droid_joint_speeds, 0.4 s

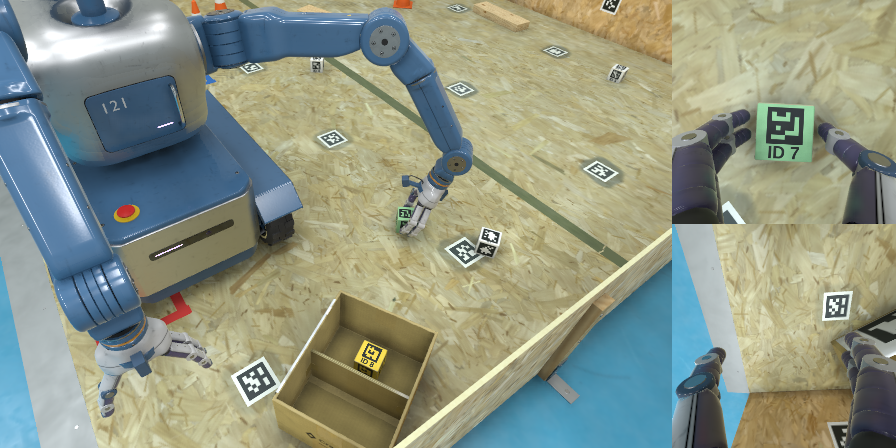R joints 135 -11 93 12 -41 -91, 558 -160 230, 0 0 -100, 0 100 0, 126, tips 0 -75 146, 12 74 147, -12 74 147. L joints 105 52 67 -12 -55 -80, 384 530 44, -24 -29 -93, -77 64 -1, 74, tips 0 46 145, 12 -45 146, -12 -45 147. Torso joints 19. Camera 946 -107 881, -56 40 -72, 57 82 1

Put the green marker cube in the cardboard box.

[0.00, 0.00, 0.00, 0.00, 0.00, 0.00, 0.00, 0.000, 0.000, 0.000, 0.000, 0.000, 0.000, 0.000, 0.000, 0.000, 0.00, 0.00, 0.00, 0.00, 0.00, 0.00, 0.52, 0.000, -0.019, 0.000, 0.000, 0.020, 0.000, 0.000, 0.019, 0.000, 0.000]
